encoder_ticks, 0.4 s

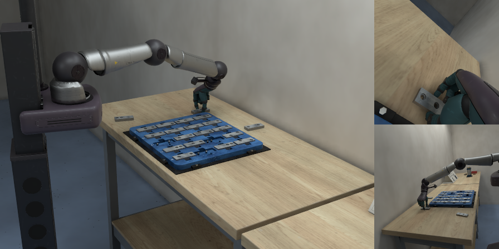R joints -25 90 -4 21 -136 -69 83, 635 386 11, 0 0 -100, -27 96 0, 18, tips 15 24 124, 15 69 125, 6 43 74, -10 40 66, -22 39 59. Torso joints 762. Base. Camera -11 -1737 810, 25 90 -37, 96 -26 0
1763,3070,2003,2287,501,1266,2990,18,15,24,124,15,69,125,6,43,74,-10,40,66,-22,39,59,762,0,0,2048

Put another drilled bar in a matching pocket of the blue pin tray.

1763,3068,2003,2290,501,1267,2988,0,17,49,117,18,46,117,6,43,72,-10,40,64,-21,39,58,762,0,0,2048
